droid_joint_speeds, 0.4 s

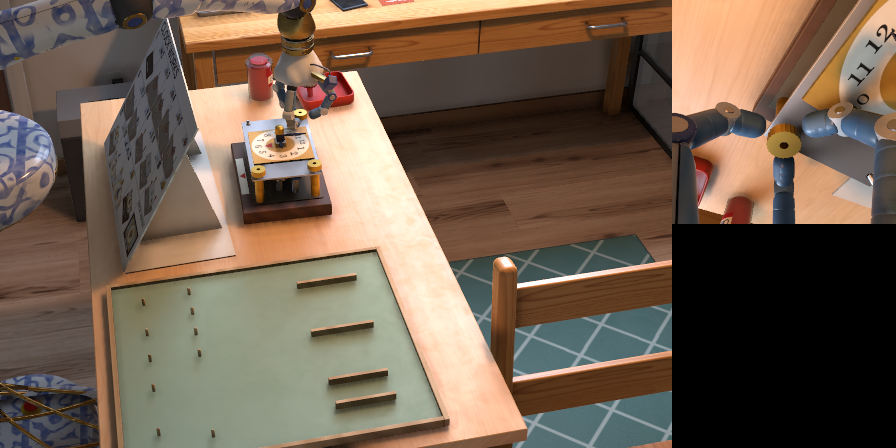R joints -2 72 33 44 -34 70 -155, 680 151 83, 0 0 -100, -100 -2 0, 33, tips 0 -24 133, 22 12 133, -21 12 132. Torso joints 583. Base. Camera 420 -1661 1183, 14 79 -59, 98 -19 -2

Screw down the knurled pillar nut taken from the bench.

[0.00, 0.00, 0.00, -0.01, 0.00, 0.01, 0.00, 0.84, 0.000, 0.015, 0.000, -0.012, -0.007, 0.002, 0.011, -0.005, 0.003, 0.000, 0.000, 0.000, 0.000]
